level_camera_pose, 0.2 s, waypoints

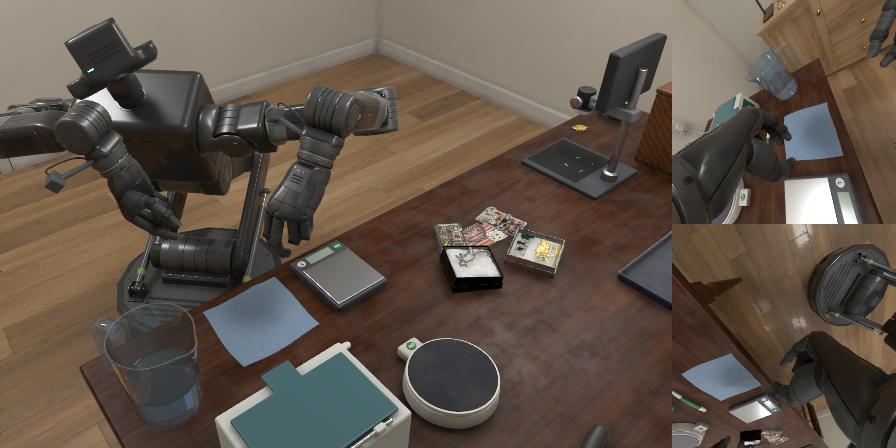R -299 645 825, 83 45 -32, -34 87 34, 15, tips 15 26 124, 15 68 126, 6 44 74, -10 40 66, -21 39 60. L -84 620 757, 0 100 0, 56 0 83, 27, tips 15 -26 124, 24 -68 125, 6 -68 125, -10 -40 66, -22 -39 60. Camera 750, -1 61 79, 100 1 0
R425661456583545468466587534015t500500500i500500500m500500500r500500500l500500500 L479655439500600500556500583027t500500500i500500500m500500500r500500500l500500500

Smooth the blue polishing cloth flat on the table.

R428663453579544457484582555015m500500499l500500499 L477656434500600500562500579027i500501500
